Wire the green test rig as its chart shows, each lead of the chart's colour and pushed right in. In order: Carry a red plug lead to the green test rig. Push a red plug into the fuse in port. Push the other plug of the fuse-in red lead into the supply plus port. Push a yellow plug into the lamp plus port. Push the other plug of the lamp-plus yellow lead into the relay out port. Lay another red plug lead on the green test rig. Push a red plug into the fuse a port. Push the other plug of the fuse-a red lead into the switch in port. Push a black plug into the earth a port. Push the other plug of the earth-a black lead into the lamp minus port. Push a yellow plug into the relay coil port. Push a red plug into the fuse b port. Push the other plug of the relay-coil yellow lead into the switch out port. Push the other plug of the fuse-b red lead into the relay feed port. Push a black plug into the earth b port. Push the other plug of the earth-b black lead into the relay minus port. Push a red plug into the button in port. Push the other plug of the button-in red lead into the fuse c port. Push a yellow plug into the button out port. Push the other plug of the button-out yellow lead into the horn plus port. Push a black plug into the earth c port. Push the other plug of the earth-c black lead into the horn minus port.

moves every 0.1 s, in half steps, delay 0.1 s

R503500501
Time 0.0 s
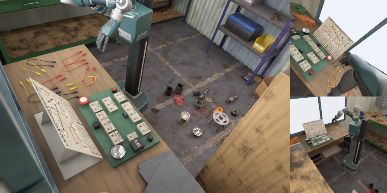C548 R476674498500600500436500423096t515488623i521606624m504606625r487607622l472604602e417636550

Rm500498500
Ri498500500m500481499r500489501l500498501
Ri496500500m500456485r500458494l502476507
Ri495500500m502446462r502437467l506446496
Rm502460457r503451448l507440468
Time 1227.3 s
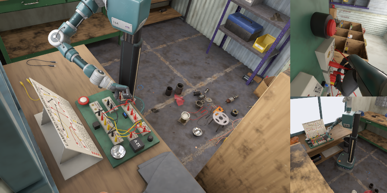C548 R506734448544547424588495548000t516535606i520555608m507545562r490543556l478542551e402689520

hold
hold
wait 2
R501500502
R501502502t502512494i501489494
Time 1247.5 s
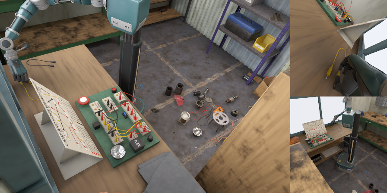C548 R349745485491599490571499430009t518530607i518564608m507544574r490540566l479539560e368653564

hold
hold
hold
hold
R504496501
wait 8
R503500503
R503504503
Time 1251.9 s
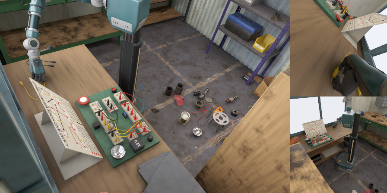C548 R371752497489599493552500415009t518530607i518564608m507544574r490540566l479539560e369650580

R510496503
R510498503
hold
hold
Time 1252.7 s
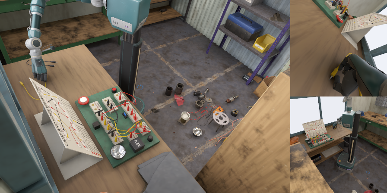C548 R373751497489599493551500414009t518530607i518564608m507544574r490540566l479539560e369649581

R502492499
R501484497
R501480497
R502478499
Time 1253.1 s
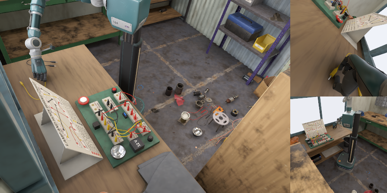C548 R373750497489599493551500414009t518530607i518564608m507544574r490540566l479539560e369649582

R503482501502498499500
R502486499502496499500
R502490499504492499500
R504492499507486496500
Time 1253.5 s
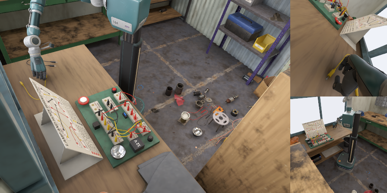C548 R373747497489599494552500415009t518530607i518564608m507544574r490540566l479539560e369648583

R504492501508482493500
R505492502508478493500
R506490504510476492500
R508492504512474492500e495500468
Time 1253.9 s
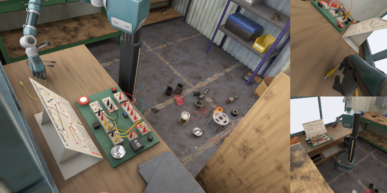C548 R373745497494600498564502423009t518530607i518564608m507544574r490540566l479539560e368649579

R510492505514472491500
R510492505514468491500
R513494506515466489500
R513496506515466489500
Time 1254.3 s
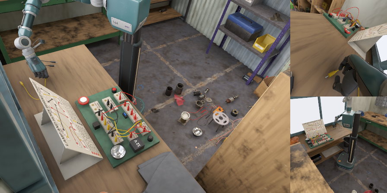C548 R374744498499600506577504436009t518530607i518564608m507544574r490540566l479539560e368649574

R511496507517466488500
R508496506517464488500
R508498504517464488500
R506500500516464490500
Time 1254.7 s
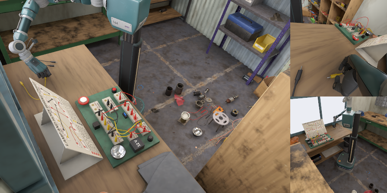C548 R376743500505598518590503457009t518530607i518564608m507544574r490540566l479539560e368651564

R506500500515466495500
R506500498516468497500e512508435
R504502501516470499500
R504504499515470499500
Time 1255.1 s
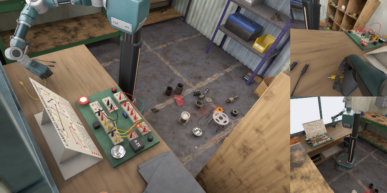C548 R377744500504595531599501483009t518530607i518564608m507544574r490540566l479539560e370654549

R504508501513472500500
R504508501511476501500
R504508501509480501500
R504506499508484499500
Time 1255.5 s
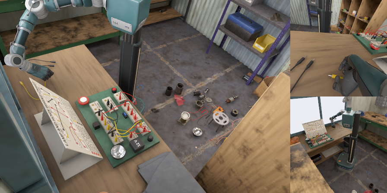C548 R377745500499592538600501500009t518530607i518564608m507544574r490540566l479539560e373656542

R504506499506486500500
R502506499506488500500
R503504501504490501500
R504502501503492501500
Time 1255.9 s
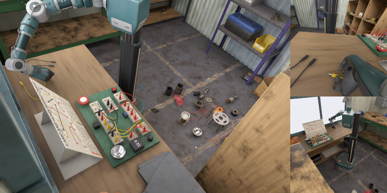C548 R377747500495590543599500511009t518530607i518564608m507544574r490540566l479539560e375658536

R503500501503494501500
R503500501503496501500
hold
R504500501
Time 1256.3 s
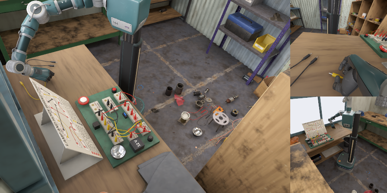C548 R377747500492589544599501516009t518530607i518564608m507544574r490540566l479539560e376659534

R504500501500500500500
hold
R503498501
hold
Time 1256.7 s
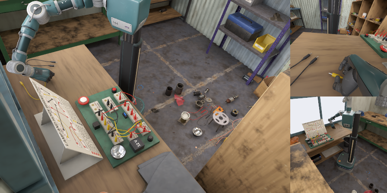C548 R377747500492589545599500516009t518530607i518564608m507544574r490540566l479539560e376659534

hold
R501500502500502500500
R496504501500506500500
R496508501500508500500
R496508501500508500500
R501508502500508500500
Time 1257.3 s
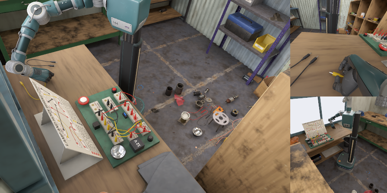C548 R376748500494589545599500512009t518530607i518564608m507544574r490540566l479539560e376660534

R503508501
R503508501
R503508501
R503506501
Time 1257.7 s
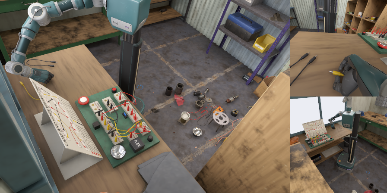C548 R376751500496589545600500509009t518530607i518564608m507544574r490540566l479539560e377662534

R503504503
hold
R503500501
R503500501
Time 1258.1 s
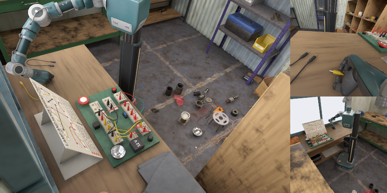C548 R376752500496589545600500509009t518530607i518564608m507544574r490540566l479539560e377662534

hold
R503502501
hold
R503498501t499500500
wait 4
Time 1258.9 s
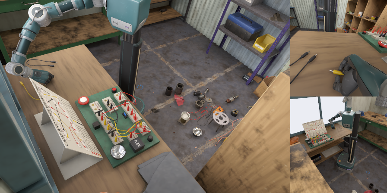C548 R376752500496589545600500509008t518530606i518564608m507544574r490540566l479539560e377663534

hold
Rt499501500i500499500
Rt500505500i500495500
hold
Ri500495500
Ri501495500
Rt500498500i500499500
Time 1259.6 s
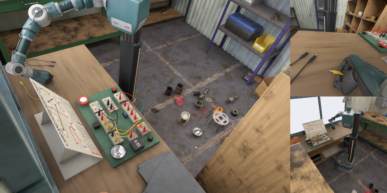C548 R376752500496589545600500509002t518535607i518559608m507544574r490540566l479539560e377663534

R503500503t500500498i500497498m500500499r500500499l500500499
R503502503t501505496i501495496m500500497r500500497l500500497
Rt501504498i501496498l501500497
R503500501i500498500m500500497r500500497
